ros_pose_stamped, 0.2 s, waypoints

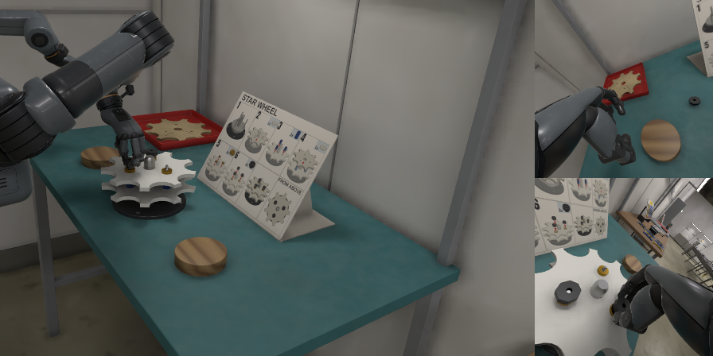R 418 -10 998, -1 -1 -100, 8 -100 1, 24, tips 16 26 123, 25 66 125, 6 66 125, -14 43 56. L 465 341 1068, 4 -13 -99, -97 -25 -1, 21, tips 17 -21 107, 26 -72 109, 6 -44 75, -13 -41 66. Base. Camera -216 -1130 1539, 65 64 -41, 72 -68 9
right_pose: {position: {x: 0.4180, y: -0.0097, z: 0.9982}, orientation: {x: 0.999, y: 0.040, z: -0.003, w: 0.006}}
right_gripper: {position: 0.0242}
right_thumb: {thumb_x: 0.0159, thumb_y: 0.0256, thumb_z: 0.1233}
right_index: {index_x: 0.0252, index_y: 0.0661, index_z: 0.1248}
right_middle: {middle_x: 0.0056, middle_y: 0.0664, middle_z: 0.1248}
right_ring: {ring_x: -0.0135, ring_y: 0.0426, ring_z: 0.0563}
left_pose: {position: {x: 0.4648, y: 0.3408, z: 1.0680}, orientation: {x: 0.790, y: -0.609, z: 0.058, w: 0.040}}
left_gripper: {position: 0.0208}
left_thumb: {thumb_x: 0.0171, thumb_y: -0.0207, thumb_z: 0.1072}
left_index: {index_x: 0.0263, index_y: -0.0725, index_z: 0.1087}
left_middle: {middle_x: 0.0056, middle_y: -0.0436, middle_z: 0.0745}
left_ring: {ring_x: -0.0132, ring_y: -0.0406, ring_z: 0.0662}
base: {forward: 0.0000, left: 0.0000, turn_left: 0.000}

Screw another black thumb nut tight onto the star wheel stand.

right_pose: {position: {x: 0.4192, y: -0.0105, z: 0.9982}, orientation: {x: 1.000, y: -0.014, z: -0.003, w: 0.005}}
right_gripper: {position: 0.0096}
right_thumb: {thumb_x: 0.0209, thumb_y: 0.0518, thumb_z: 0.1146}
right_index: {index_x: 0.0242, index_y: 0.0533, index_z: 0.1207}
right_middle: {middle_x: 0.0056, middle_y: 0.0548, middle_z: 0.1205}
right_ring: {ring_x: -0.0134, ring_y: 0.0422, ring_z: 0.0566}
left_pose: {position: {x: 0.4649, y: 0.3407, z: 1.0680}, orientation: {x: 0.790, y: -0.609, z: 0.058, w: 0.040}}
left_gripper: {position: 0.0210}
left_thumb: {thumb_x: 0.0171, thumb_y: -0.0200, thumb_z: 0.1074}
left_index: {index_x: 0.0265, index_y: -0.0730, index_z: 0.1087}
left_middle: {middle_x: 0.0056, middle_y: -0.0441, middle_z: 0.0742}
left_ring: {ring_x: -0.0134, ring_y: -0.0407, ring_z: 0.0656}
